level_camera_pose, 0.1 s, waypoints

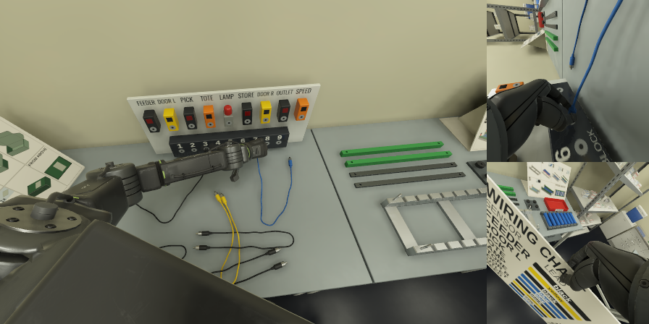R 757 261 -137, -16 98 -10, 80 19 56, 0, tips 12 34 104, 17 44 105, 3 43 104, -10 41 102, -23 41 92. L 44 625 505, -8 67 73, -99 0 -11, 1, tips 14 -31 104, 14 -50 105, 6 -38 52, -8 -36 47, -18 -35 43. Base. Head 23 54. Camera 1534, 0 81 58, 100 0 0
R689565216484598490580519556000t500500500i500500500m500500500r500500500l500500500 L511656376492567573401500489001t500500500i500500500m500500500r500500500l500500500 B500500500 E500500

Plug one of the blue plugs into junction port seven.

R689565216484598490580519556001t500530483i499479488m501493496r501495498l501500500 L511657375492567574401500488000t503471485i506529484l501501501
